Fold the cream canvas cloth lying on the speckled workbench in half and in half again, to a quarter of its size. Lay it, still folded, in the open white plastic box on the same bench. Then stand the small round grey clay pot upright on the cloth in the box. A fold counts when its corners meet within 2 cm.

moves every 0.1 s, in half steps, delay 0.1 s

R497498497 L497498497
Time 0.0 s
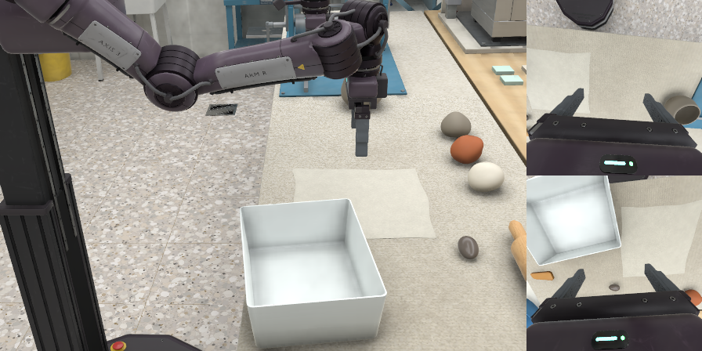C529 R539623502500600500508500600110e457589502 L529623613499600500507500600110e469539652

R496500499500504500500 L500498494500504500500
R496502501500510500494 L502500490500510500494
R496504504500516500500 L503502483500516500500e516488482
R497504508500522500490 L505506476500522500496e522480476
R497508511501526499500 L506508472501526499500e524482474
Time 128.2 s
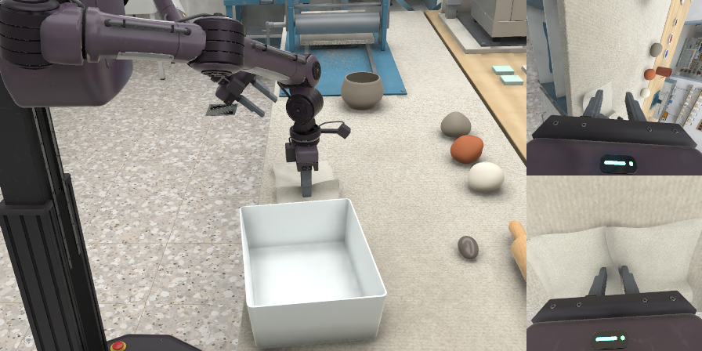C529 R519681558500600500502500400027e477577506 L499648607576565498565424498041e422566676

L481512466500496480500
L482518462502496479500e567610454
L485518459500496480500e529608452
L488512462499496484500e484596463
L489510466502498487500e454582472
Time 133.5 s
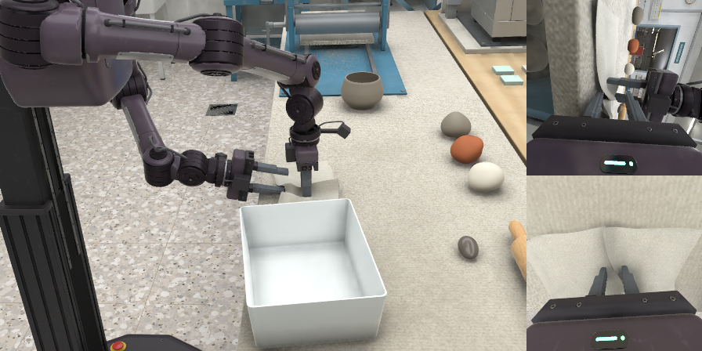C529 R519681558500600500503500400027e477577507 L507675559597523503523403501040e408635619

hold
L500500497
hold
L499500499
L492500497
L486500497
L482500495
L480500494
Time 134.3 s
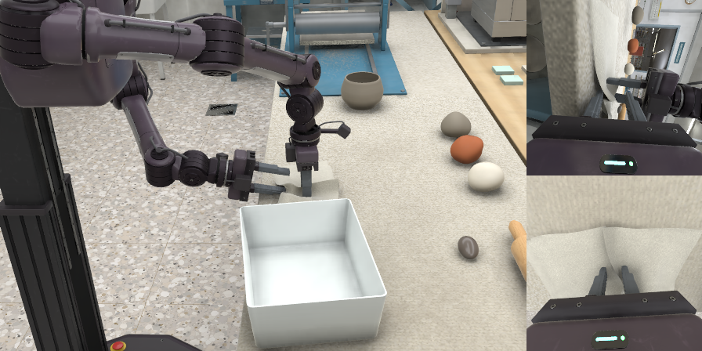C529 R519681558500600500503500400027e477577507 L507675559597523503523403501040e408635618

L485500487
L490498481
L488498484
L483498494
L479498498
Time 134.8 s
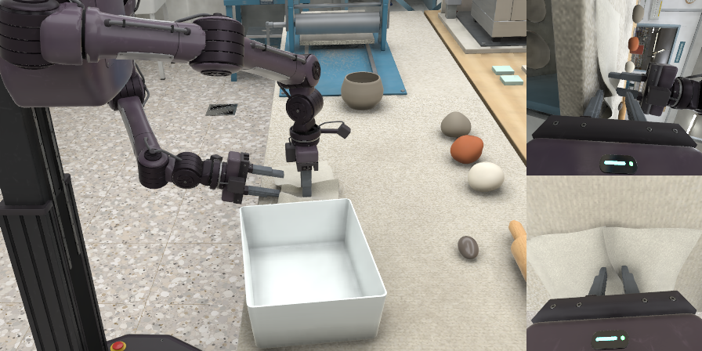C529 R519681558500600500503500400027e477577507 L504675556597523503523403500041e406635617

L477498500
L477498500
L479496501
hold
L496498499
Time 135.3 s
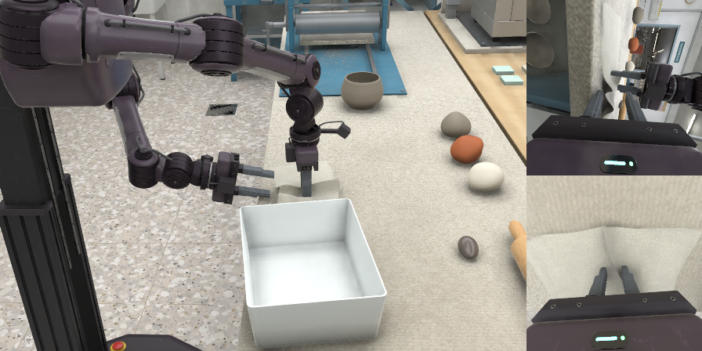C529 R519681558500600500503500400027e477577507 L498674556597523503523403501041e403634618

hold
L499500499
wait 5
R496504499500500500492
hold
hold
R496504496500500500504
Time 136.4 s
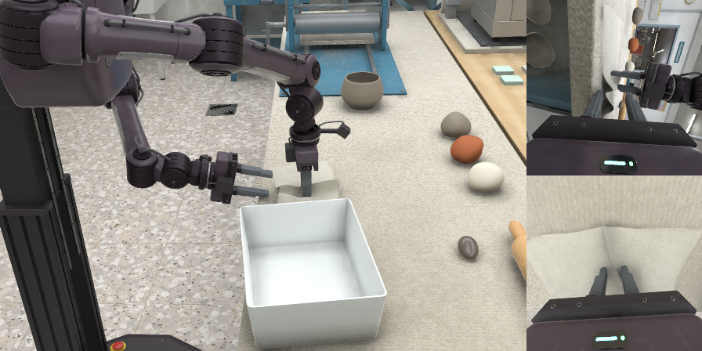C529 R519681558500600500503500400020e477577507 L498674556597523503523403501041e403634618

R496504496
hold
R497504497500500500493
hold
hold
hold
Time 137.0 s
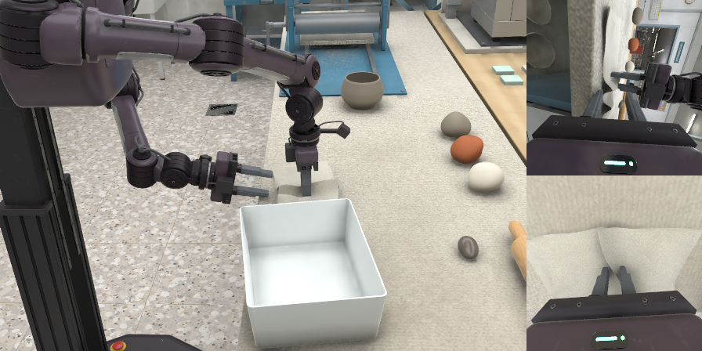C529 R519681558501600500503500400014e477577507 L498674556597523503523403501041e403634618

R497504497499500501496
hold
R496504496500500500500
hold
R496504496500500500495 L499500499
